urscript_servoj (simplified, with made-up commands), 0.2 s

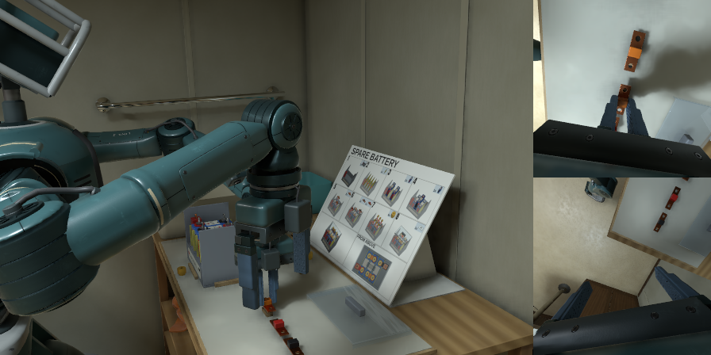R joints 125 83 -107 108 -80 106 -100, 366 -430 1002, -1 0 -100, 82 58 -1, 110. L joints 96 -16 -113 61 107 -72 -17, 446 -142 825, 0 0 -100, 100 1 0, 17. Torso joints 323. Base. Camera 158 -999 1289, 32 92 -23, 94 -34 -5
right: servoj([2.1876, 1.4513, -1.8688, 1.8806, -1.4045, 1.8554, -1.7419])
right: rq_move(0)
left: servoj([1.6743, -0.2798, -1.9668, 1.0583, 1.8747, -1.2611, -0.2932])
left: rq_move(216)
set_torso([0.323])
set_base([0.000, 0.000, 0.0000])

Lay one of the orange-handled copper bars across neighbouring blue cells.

right: servoj([2.1860, 1.4524, -1.8702, 1.8827, -1.4060, 1.8525, -1.7413])
left: servoj([1.7425, -0.2459, -1.9232, 1.1069, 1.9043, -1.3075, -0.2850])
left: rq_move(255)
set_torso([0.324])
set_base([0.000, 0.000, 0.0005])
